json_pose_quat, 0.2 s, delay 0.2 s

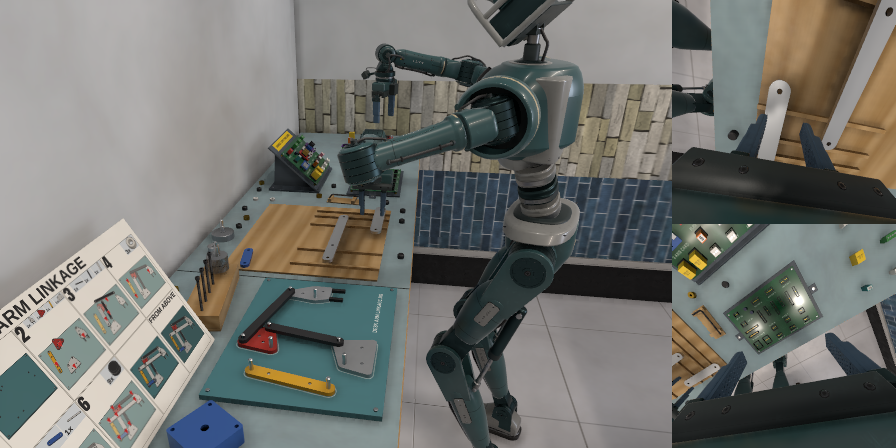R 537 -266 240, 0 0 -100, 0 -100 0, 110. L 384 138 63, 0 0 -100, 95 32 0, 46. Base. Camera -199 1373 652, 45 -79 -42, -87 -49 -1
{"right": {"position": [0.537, -0.266, 0.240], "rotation": [0.000, 1.000, 0.000, 0.000], "gripper": 0.110}, "left": {"position": [0.384, 0.138, 0.063], "rotation": [0.001, 0.585, 0.811, -0.001], "gripper": 0.046}, "base": [0.000, 0.000, 0.000]}

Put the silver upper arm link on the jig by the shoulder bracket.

{"left": {"position": [0.384, 0.097, 0.046], "rotation": [0.001, 0.577, 0.816, -0.001]}}
